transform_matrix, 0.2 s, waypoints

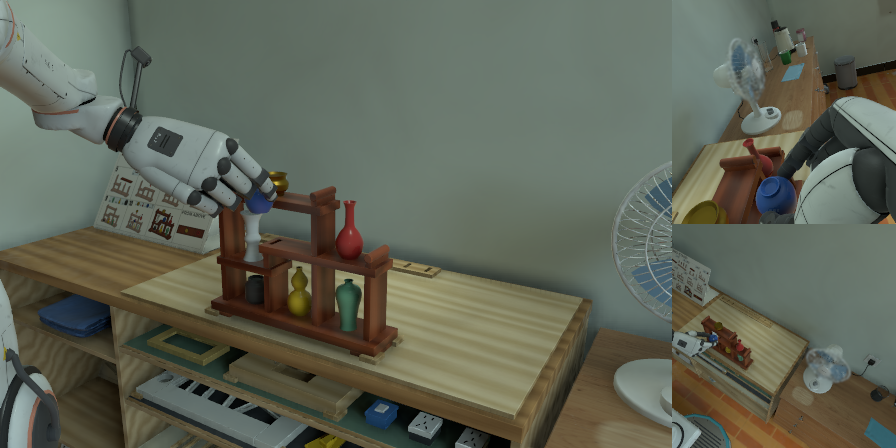R 544 79 271, 78 -13 -62, -16 -99 0, 24, tips 20 36 176, 21 97 178, 9 64 89, -14 61 80, -31 59 73. Base. Camera -153 -505 475, 82 51 -28, 53 -85 0
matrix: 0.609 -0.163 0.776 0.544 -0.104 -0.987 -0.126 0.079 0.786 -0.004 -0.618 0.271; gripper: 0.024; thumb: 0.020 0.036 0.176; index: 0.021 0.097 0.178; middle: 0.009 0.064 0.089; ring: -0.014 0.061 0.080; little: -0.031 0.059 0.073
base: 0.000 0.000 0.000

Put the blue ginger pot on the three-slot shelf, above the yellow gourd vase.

matrix: 0.619 -0.160 0.769 0.545 -0.104 -0.987 -0.121 0.079 0.778 -0.005 -0.628 0.229; gripper: 0.009; thumb: 0.021 0.050 0.173; index: 0.023 0.083 0.175; ring: -0.015 0.061 0.079; little: -0.030 0.059 0.073
